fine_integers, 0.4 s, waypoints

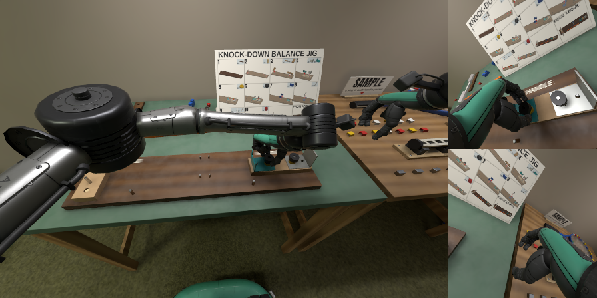R 473 -469 145, 0 0 -100, 98 -21 0, 46, tips 15 16 124, 24 78 126, 7 77 125, -10 40 66, -21 39 59. L 450 -174 73, 1 0 -100, -97 -25 -1, 27, tips 15 -24 124, 23 -66 125, 6 -66 125, -10 -40 66, -21 -40 59. Base. Head -5 38. Camera 146 -8 433, 69 -7 -72, -9 -100 1
47344,-46901,14478,24365,19783,-58,4625,1460,1620,12437,2361,7758,12550,662,7732,12520,-974,4007,6605,-2123,3892,5936,44954,-17446,7296,-24759,19264,-58,2736,1507,-2389,12443,2346,-6647,12513,598,-6603,12543,-1005,-4040,6613,-2143,-3956,5948,0,0,0,-882,6622

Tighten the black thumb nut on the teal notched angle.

47363,-46894,14468,24366,19785,-62,4653,1478,1655,12438,2357,7748,12552,658,7704,12516,-978,4009,6584,-2123,3893,5914,44975,-17463,7259,-24759,19266,-52,793,1697,-4375,11931,2245,-5918,12245,597,-5901,12204,-1004,-4043,6155,-2044,-3956,5637,2,-1,-1,-876,6621
